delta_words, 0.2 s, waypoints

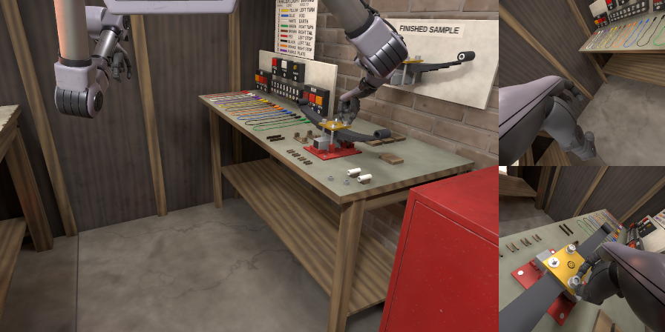R 366 368 1215, 1 100 -2, -60 2 80, 0, tips 13 37 123, 22 59 124, 5 44 63, -12 42 57, -28 39 51. L -449 210 1209, 0 100 0, 0 0 -100, 38, tips 15 -10 115, 24 -82 117, 5 -43 74, -11 -40 66, -27 -38 59. Base. Camera 1353, 0 41 91, 100 1 0

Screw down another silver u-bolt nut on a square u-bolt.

R left 4 down 1 near 3 tipaway 1 cw 45 tipleft 1t505509497i499489496m500501500r500501499l500500500 L left 1 down 1 near 1 tipaway 0 close 1t499500500i500500500m500500500r500500500l500500500 B500500500
